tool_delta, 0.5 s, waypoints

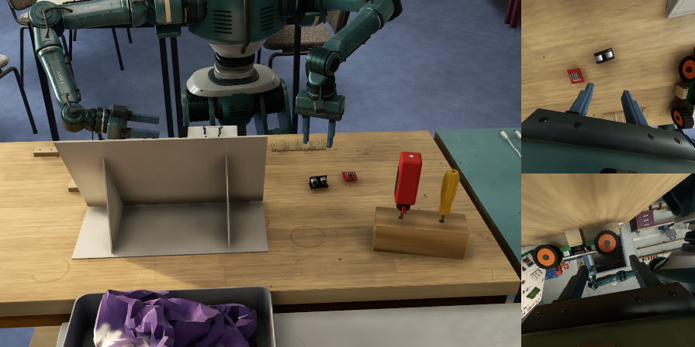R -284 759 1426, 97 21 14, -15 0 99, 74. L 142 733 1310, 0 100 0, -94 0 34, 50. Base. Camera 844, 0 54 84, 100 0 0

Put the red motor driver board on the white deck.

R500500500 L480430525501500461500 B500500500
